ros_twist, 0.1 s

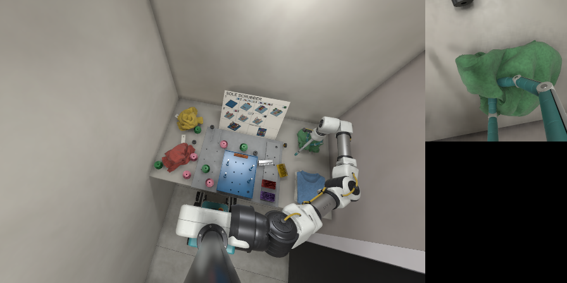R 604 -573 839, 7 -14 -99, 74 -66 15, 87, tips 0 -128 182, 10 2 199, -10 -1 198. Base. Camera 44 -2 1919, 40 7 -92, 16 -99 -1

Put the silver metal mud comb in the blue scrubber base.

twist: {linear: {x: 0.000, y: 0.000, z: 0.000}, angular: {x: 0.00, y: 0.00, z: 0.00}}
gripper: {position: 0.071}
thumb: {thumb_x: 0.000, thumb_y: 0.000, thumb_z: 0.000}
index: {index_x: 0.000, index_y: 0.000, index_z: 0.000}
middle: {middle_x: 0.000, middle_y: 0.000, middle_z: 0.000}
cmd_vel: {linear: {x: 0.000, y: 0.000}, angular: {z: 0.00}}
